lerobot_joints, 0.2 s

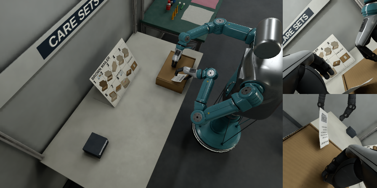R joints 89 23 -88 74 106 -52 -40, 564 -13 93, 2 7 -100, 14 99 7, 0, tips 15 45 123, 21 49 125, 6 48 124. L joints 50 30 -55 140 -6 -105 62, 484 125 175, 46 0 -89, -88 -8 -46, 50, tips 16 -9 123, 21 -74 125, 4 -74 125. Torso joints 258. Base. Camera 395 967 1228, 22 -48 -85, -91 -42 0
{"right_j1.pos": 89.3, "right_j2.pos": 22.7, "right_j3.pos": -87.5, "right_j4.pos": 74.0, "right_j5.pos": 105.9, "right_j6.pos": -51.6, "right_j7.pos": -40.4, "right_grip.pos": 0, "right_thumb_x.pos": 14.5, "right_thumb_y.pos": 44.8, "right_thumb_z.pos": 122.8, "right_index_x.pos": 21.4, "right_index_y.pos": 49.4, "right_index_z.pos": 125.1, "right_middle_x.pos": 6.4, "right_middle_y.pos": 48.4, "right_middle_z.pos": 124.3, "left_j1.pos": 50.2, "left_j2.pos": 30.1, "left_j3.pos": -55.1, "left_j4.pos": 140.1, "left_j5.pos": -5.6, "left_j6.pos": -105.0, "left_j7.pos": 62.5, "left_grip.pos": 52, "left_thumb_x.pos": 15.5, "left_thumb_y.pos": -8.9, "left_thumb_z.pos": 123.2, "left_index_x.pos": 21.3, "left_index_y.pos": -74.0, "left_index_z.pos": 125.5, "left_middle_x.pos": 4.1, "left_middle_y.pos": -74.4, "left_middle_z.pos": 125.3, "t1.pos": 257.6, "forward.pos": 0.0, "left.pos": 0.0, "turn_left.pos": 0.0}

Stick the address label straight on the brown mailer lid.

{"right_j1.pos": 89.3, "right_j2.pos": 25.0, "right_j3.pos": -88.7, "right_j4.pos": 79.6, "right_j5.pos": 104.0, "right_j6.pos": -50.0, "right_j7.pos": -36.7, "right_grip.pos": 0, "right_thumb_x.pos": 19.1, "right_thumb_y.pos": 71.6, "right_thumb_z.pos": 108.4, "right_index_x.pos": 19.1, "right_index_y.pos": 29.3, "right_index_z.pos": 115.0, "right_middle_x.pos": 5.2, "right_middle_y.pos": 40.1, "right_middle_z.pos": 119.5, "left_j1.pos": 52.4, "left_j2.pos": 41.8, "left_j3.pos": -44.4, "left_j4.pos": 139.3, "left_j5.pos": 15.4, "left_j6.pos": -98.4, "left_j7.pos": 59.6, "left_grip.pos": 47, "left_thumb_x.pos": 14.5, "left_thumb_y.pos": -14.9, "left_thumb_z.pos": 124.2, "left_index_x.pos": 21.3, "left_index_y.pos": -74.6, "left_index_z.pos": 125.7, "left_middle_x.pos": 4.1, "left_middle_y.pos": -74.5, "left_middle_z.pos": 125.3, "t1.pos": 257.4, "forward.pos": -0.1, "left.pos": 0.2, "turn_left.pos": 0.0}
